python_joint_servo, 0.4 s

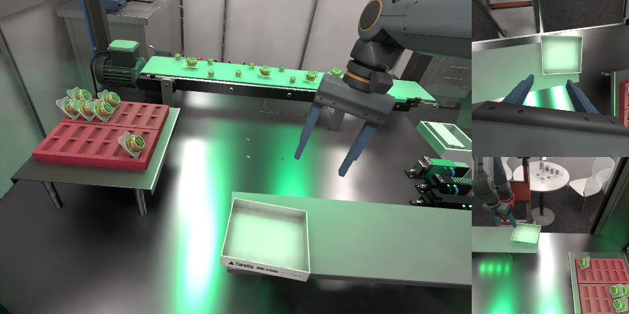R joints -11 9 94 11 82 26, 570 144 1037, -13 17 -98, 31 94 12, 86. Torso joints 473. Camera 119 346 1398, 77 -4 -63, 2 -100 9
arm.servo_j([-0.189, 0.163, 1.642, 0.189, 1.437, 0.457])
arm.gripper.move(0.086)
torso.move(0.473)

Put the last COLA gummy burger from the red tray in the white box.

arm.servo_j([-0.233, 0.311, 1.516, 0.379, 1.433, 0.710])
